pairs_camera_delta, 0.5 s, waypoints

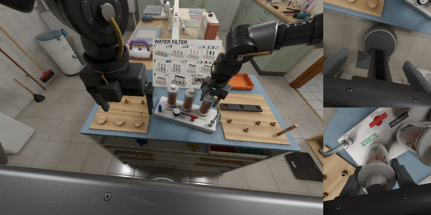R 233 -30 579, 0 60 80, -78 -50 37, 57. L -88 1 306, 0 60 80, 100 7 -5, 110. Camera 1466, 0 -59 -80

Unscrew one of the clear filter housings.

R: position x=+0 y=-2 z=-4 rotation rx=+0.0 ry=-8.2 rz=-11.1 grip=-10 | L: position x=+0 y=+1 z=-1 rotation rx=+0.1 ry=+0.0 rz=+0.0
